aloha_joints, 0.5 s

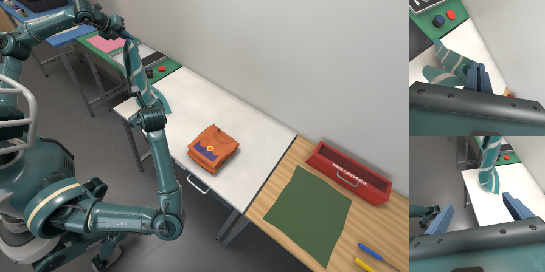R joints 93 58 -47 109 -66 79 -28, 424 -152 1129, 35 72 -60, 93 -17 33, 99. L joints 134 28 -108 65 -80 68 82, 645 187 1188, 73 -8 -67, 45 -69 57, 4. Torso joints 251. Base. Camera 128 -620 1690, 51 33 -80, 63 -77 9
[2.339, 0.486, -1.892, 1.132, -1.397, 1.186, 1.426, 0.03, 1.618, 1.005, -0.812, 1.910, -1.154, 1.374, -0.482, 0.90, 0.251, 0.000, 0.000, 0.000]

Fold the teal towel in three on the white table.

[2.333, 0.451, -1.884, 1.102, -1.393, 1.189, 1.435, 0.00, 1.649, 0.997, -0.872, 2.035, -1.346, 1.284, -0.184, 0.55, 0.251, 0.000, 0.000, 0.000]
